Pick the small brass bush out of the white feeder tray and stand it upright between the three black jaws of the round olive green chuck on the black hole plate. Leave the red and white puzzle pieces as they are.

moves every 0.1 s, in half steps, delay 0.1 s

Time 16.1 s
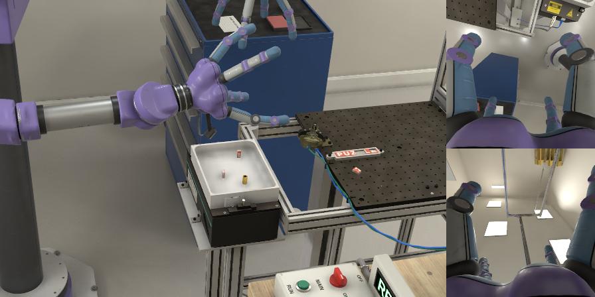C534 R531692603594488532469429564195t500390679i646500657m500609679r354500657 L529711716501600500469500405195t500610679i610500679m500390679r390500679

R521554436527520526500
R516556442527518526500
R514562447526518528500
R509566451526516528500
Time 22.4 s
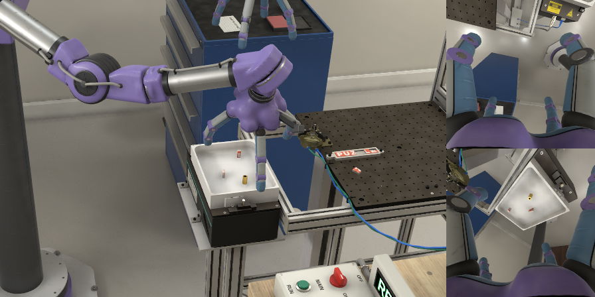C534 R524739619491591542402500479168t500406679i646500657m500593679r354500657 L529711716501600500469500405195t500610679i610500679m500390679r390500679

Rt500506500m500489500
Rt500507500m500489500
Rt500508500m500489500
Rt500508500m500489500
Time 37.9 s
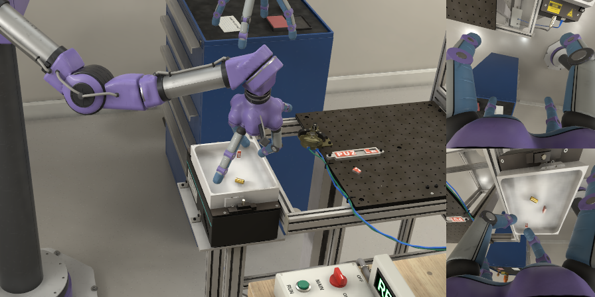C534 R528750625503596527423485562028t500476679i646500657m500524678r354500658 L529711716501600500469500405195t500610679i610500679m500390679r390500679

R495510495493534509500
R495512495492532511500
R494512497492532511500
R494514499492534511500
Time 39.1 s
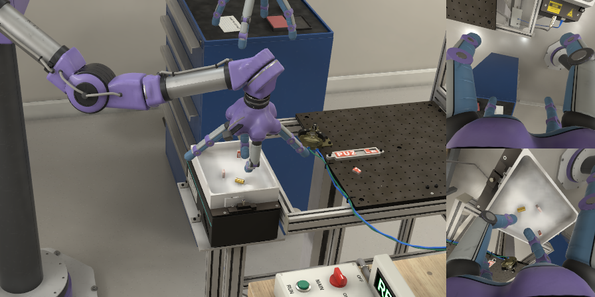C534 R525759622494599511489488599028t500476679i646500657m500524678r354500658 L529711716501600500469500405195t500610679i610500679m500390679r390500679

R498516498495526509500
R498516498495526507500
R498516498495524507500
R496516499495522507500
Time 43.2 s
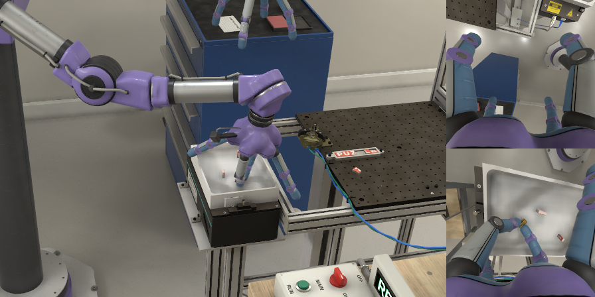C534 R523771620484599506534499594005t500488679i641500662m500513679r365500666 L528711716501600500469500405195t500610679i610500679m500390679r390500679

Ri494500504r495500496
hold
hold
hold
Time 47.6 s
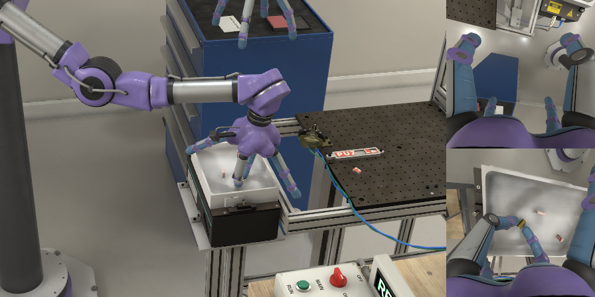C534 R522770621484598506534499594018t500481678i645500658m500519679r356500659 L529711716501600500469500405195t500610679i610500679m500390679r390500679

R498506500
R498506500
R496508499
Rt500499501m500501501
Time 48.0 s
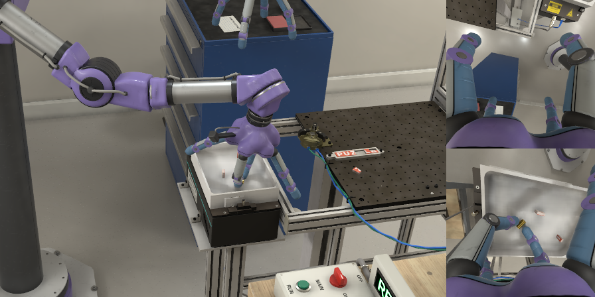C534 R522771621484599507534499594017t500482678i645500658m500518678r356500659 L528711716501600500469500405195t500610679i610500679m500390679r390500679

hold
hold
Rm500502501
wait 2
R496508501t500498501m501502501
R496506501
R496504501
R496502501m501503501
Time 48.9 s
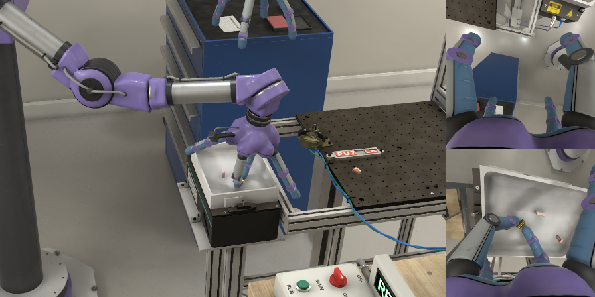C534 R522771621484599506534499594016t500482678i645500658m500518679r356500659 L528711716501600500469500405195t500610679i610500679m500390679r390500679

hold
R498500500
Rt500498501
Rt500505500m500495500r498500498
hold
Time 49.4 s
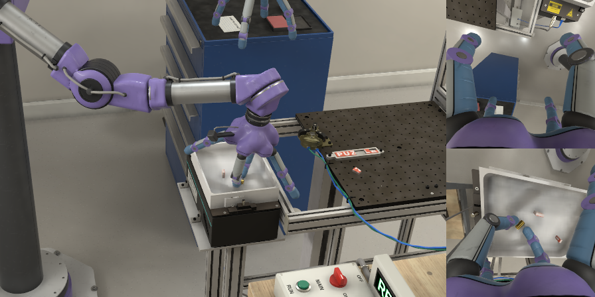C534 R521770621484598506534499594019t500481679i645500658m501520679r356500659 L529711716501600500469500405195t500610679i610500679m500390679r390500679

Rt500506500m499494500
Rt500505500m499494500
Rt500505500m499494500
Rt500501499m500498499
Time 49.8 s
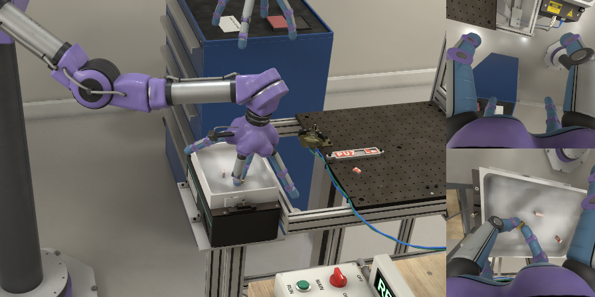C534 R521770621484598507534499594006t500488680i645500658m500513680r357500660 L528711716501600500469500405195t500610679i610500679m500390679r390500679

Rt500502498i498500502m500497497r499500499
Ri496500503r500500499
Ri495500504r501500500
R500502500500498500500i496500503
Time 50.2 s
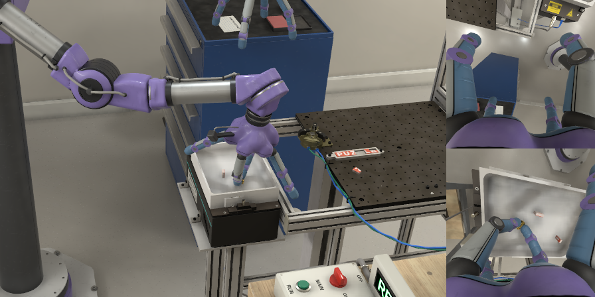C534 R521771621484598507534499594005t500488679i642500660m500513679r359500662 L529711716501600500469500405195t500610679i610500679m500390679r390500679

R500502500500494500500
R500502502500492500500
R500502502500488500500
R500502502500484500500
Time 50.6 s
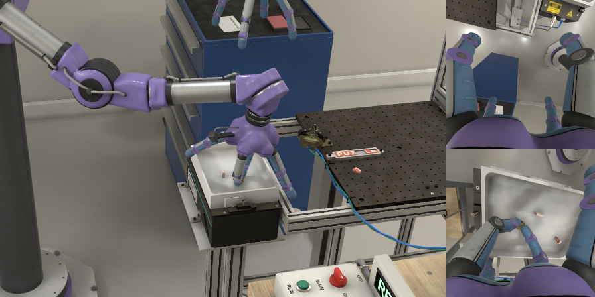C534 R521771621484598506530499595005t500488679i640500662m500513679r363500665 L528711716501600500469500405195t500610679i610500679m500390679r390500679

R499502504500482500500
R499500504500482500500
R499500504500480500500
R499502504500476500500
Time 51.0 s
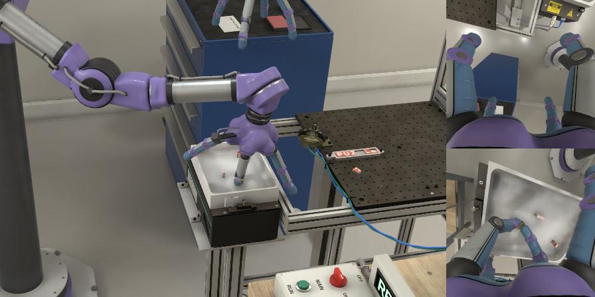C534 R521771621483598504518499598005t500488679i640500662m500513679r363500665 L529711716501600500469500405195t500610679i610500679m500390679r390500679

R499502504500476500500
R499502504500476500500
R499502504500476500500
R499502504500474500500
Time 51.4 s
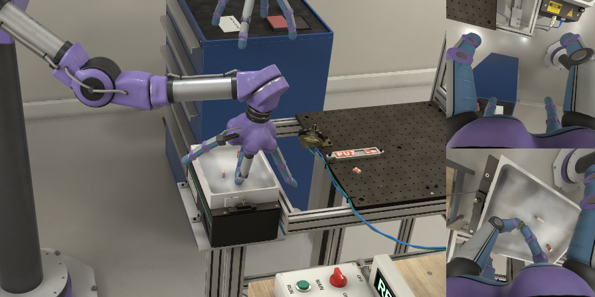C534 R521771622483598501500499600005t500488679i640500662m500513679r363500665 L528711716501600500469500405195t500610679i610500679m500390679r390500679

R499502504500474500500
R499502504500476500500
R499502506500478500500
R499502506500478500500
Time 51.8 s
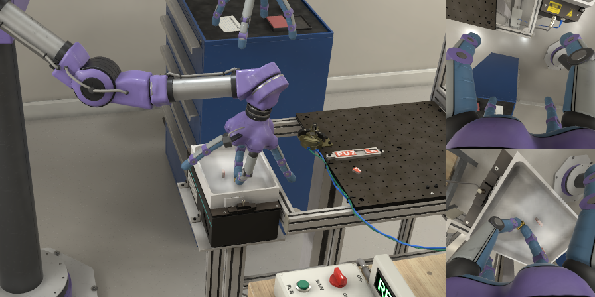C534 R521771623483598497480499598005t500488679i640500662m500513679r363500665 L528711716501600500469500405195t500610679i610500679m500390679r390500679

R499502504500480500500
R500502502500482500500
R500500502500484500500
R500500502500486500500
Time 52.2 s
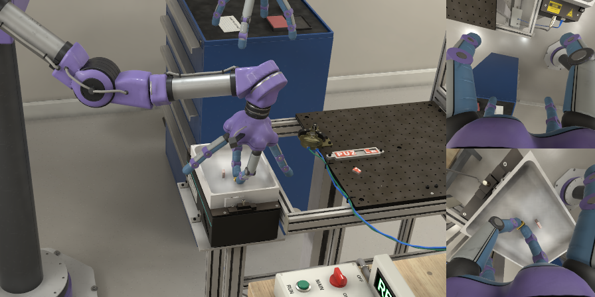C534 R521771623483598495466499594005t500488679i640500662m500513679r363500665 L528711716501600500469500405195t500610679i610500679m500390679r390500679

R500500502500490500500
R500500500500494500500
hold
hold
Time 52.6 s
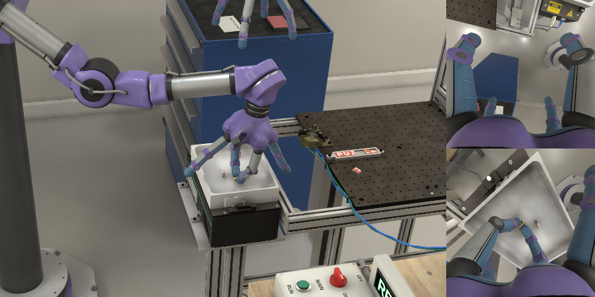C534 R521771624484598494461499592005t500488679i640500662m500513679r363500665 L529711716501600500469500405195t500610679i610500679m500390679r390500679

Rt500501499i499500501m500498499r496500497
Rt500501500m500499500r498500499
Rt500499500i501500500m500501500r500500501
Rt500497500i501500499m500503500r501500501
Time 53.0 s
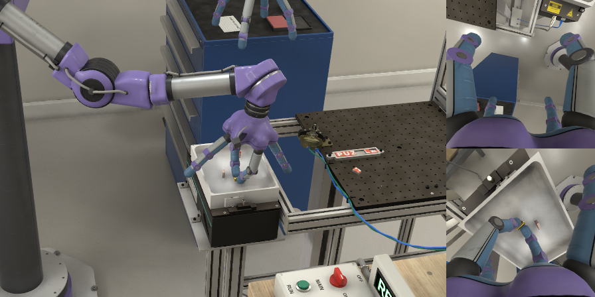C534 R521770624484598494461499592006t500488679i640500662m500514679r362500664 L528711716501600500469500405195t500610679i610500679m500390679r390500679

Rt500495500m500505500
Rt500493500i502500498m500507500r493500495
Ri504500496m500504500r493500494
Ri505500496r493500494
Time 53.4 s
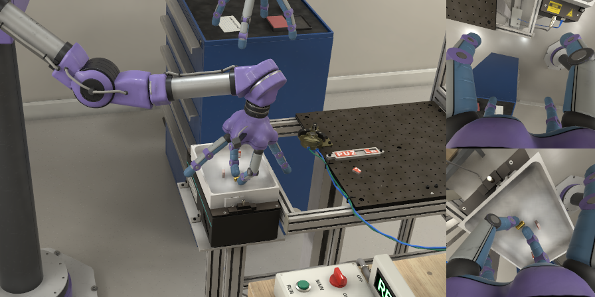C534 R521771624484598494461499592019t500481679i642500661m500520679r361500663 L529711716501600500469500405195t500610679i610500679m500390679r390500679

Rt500494500m500505500r494500495
R500498502500500498500t500485500m500515500
R498496502r498500498
R498492500501500496500
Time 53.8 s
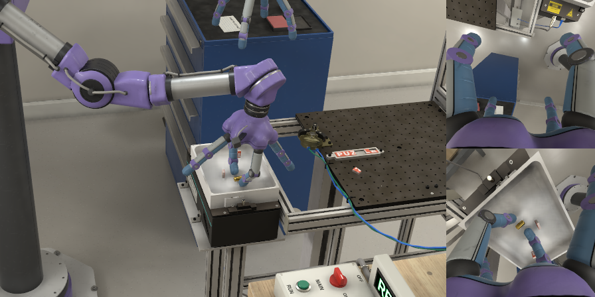C534 R521770624485599494461500592043t500468679i646500658m500531679r355500658 L528711716501600500469500405195t500610679i610500679m500390679r390500679

R498490498503502496500
R498484500503502494500r497500497
R496480499503502492500
R494478499503504492500
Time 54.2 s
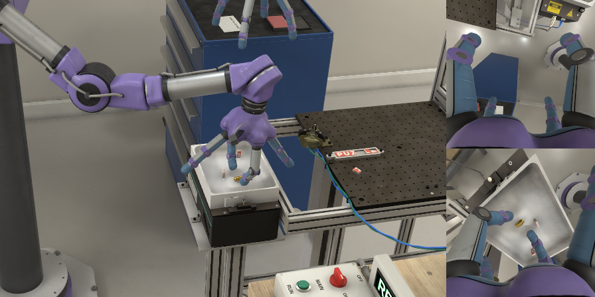C534 R520767624489599495462500593050t500465679i646500658m500535679r357500660 L529711716501600500469500405195t500610679i610500679m500390679r390500679

R496476497503504492500
R496476497503504492500
R496478497503504494500r496500496
R496478497503504494500
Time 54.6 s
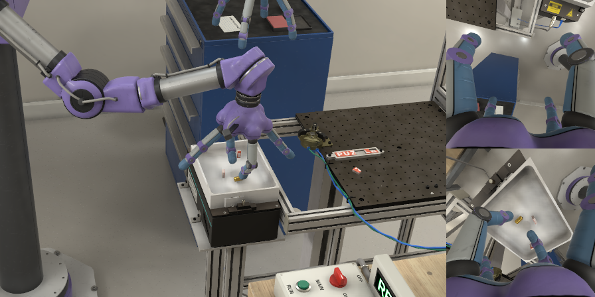C534 R519762623495600498465500594050t500465679i646500658m500535679r357500660 L528711716501600500469500405195t500610679i610500679m500390679r390500679

R498478500503502494500
R498482500503502494500
R498486500503502494500
R500490498
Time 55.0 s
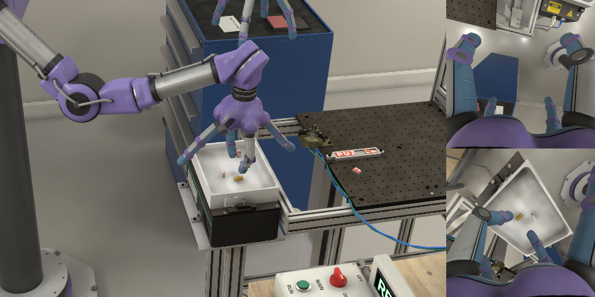C534 R519758623499600499467500594050t500465679i646500658m500535679r357500660 L529711716501600500469500405195t500610679i610500679m500390679r390500679

R500494498502502498500
hold
hold
hold
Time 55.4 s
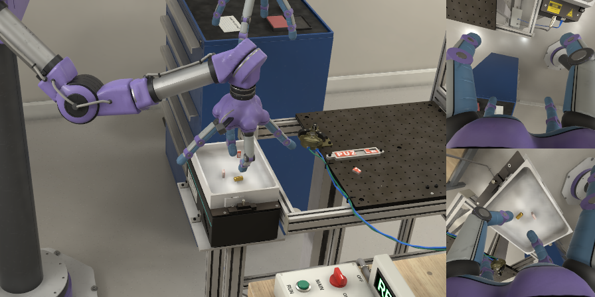C534 R519757623500600500468500595050t500465679i646500658m500535679r357500660 L529711716501600500469500405195t500610679i610500679m500390679r390500679

Rt500496501m500504501
Rt500478506m500522506
Rt500457506m500548506
Rt500441501m500560500
Rt500450495m500552494r497500497
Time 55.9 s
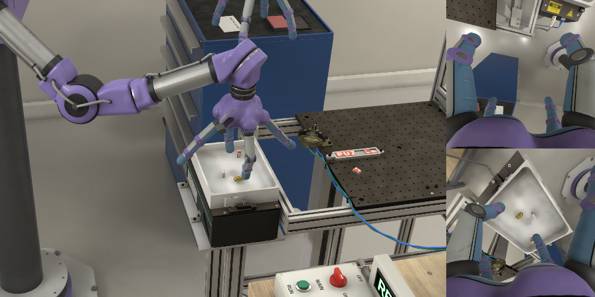C534 R519757623500600500468500595138t500421686i646500658m500579686r357500660 L529711716501600500469500405195t500610679i610500679m500390679r390500679

Rt500470493m500531493
Rt500487496
Rr497500497
hold
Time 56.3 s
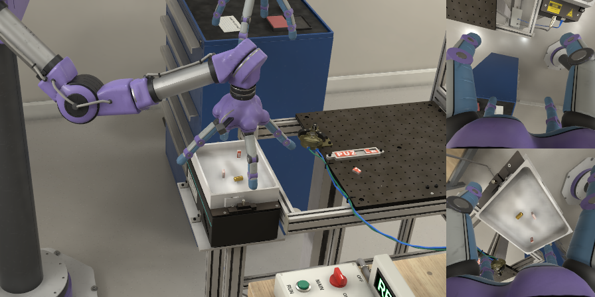C534 R519757623500600500468500595195t500390679i646500658m500609679r358500662 L529711716501600500469500405195t500610679i610500679m500390679r390500679

hold
Rt500501500r497500497
Rt500512500m500490500r495500496
Rt500512500m500488500
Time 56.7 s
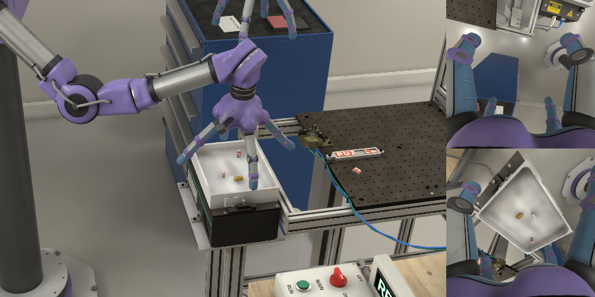C534 R519757623500600500468500595186t500397680i646500658m500603679r358500661 L529711716501600500469500405195t500610679i610500679m500390679r390500679

Rt500510500m500489500
Rt500506500m500489500
Rt500505500m500489500
Rt500505500m500489500
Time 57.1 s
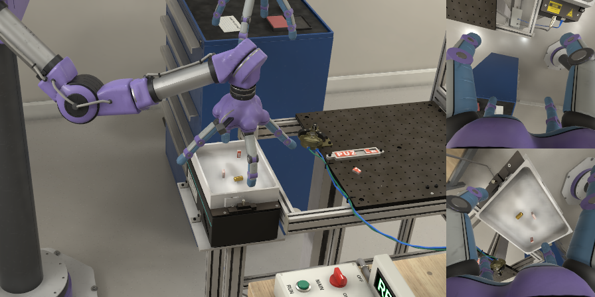C534 R519757623500600500468500595165t500406679i646500658m500590679r356500659 L529711716501600500469500405195t500610679i610500679m500390679r390500679

Rt500507500m500496500
Rt500508500m500497500
Rt500499500m500497500
Rt500505501i496500503m500483500r501500500
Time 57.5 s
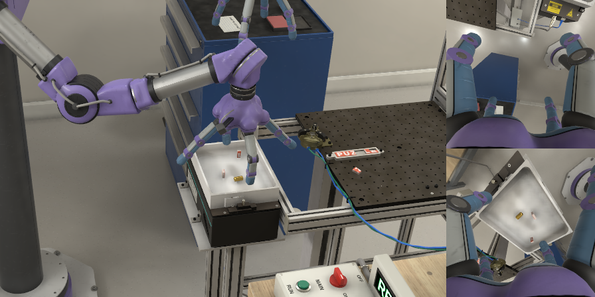C534 R519757623500600500468500595152t500413680i646500658m500584679r356500659 L529711716501600500469500405195t500610679i610500679m500390679r390500679

Rt500502499i501500500m500499500r498500498
Rt500504499
Rt500508499i499500501m500490499r497500497
Rt500501500i501500499m500498500r496500496
